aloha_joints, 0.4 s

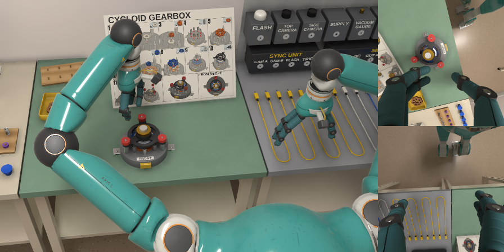R joints 139 66 -47 117 131 -115 7, 346 -136 205, 0 0 -100, 0 100 0, 126, tips 0 -75 146, 12 74 147, -12 74 147. L joints 157 86 -89 92 -62 114 -157, 479 306 218, 0 0 -100, -94 35 0, 40, tips 0 29 145, 12 -28 147, -12 -28 146. Torso joints 280. Base. Camera -420 301 1081, 68 -12 -72, -13 -99 4
[2.749, 1.504, -1.548, 1.607, -1.084, 1.986, -2.748, 0.32, 0.000, 0.029, 0.145, 0.012, -0.028, 0.147, -0.012, -0.028, 0.146, 2.421, 1.159, -0.824, 2.042, 2.285, -2.011, 0.115, 1.00, 0.000, -0.075, 0.146, 0.012, 0.074, 0.147, -0.012, 0.074, 0.147, 0.280, 0.000, 0.000, 0.000]

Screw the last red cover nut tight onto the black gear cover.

done
